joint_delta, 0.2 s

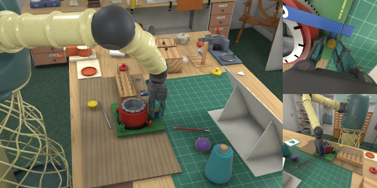R joints 112 47 33 106 -84 -48 149, 684 -340 72, 0 0 -100, 99 -16 0, 32. Torso joints 842. Base. Camera 218 -1276 919, 31 75 -58, 92 -38 0

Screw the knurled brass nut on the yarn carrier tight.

R492501510492501494316500 T502 B500500500
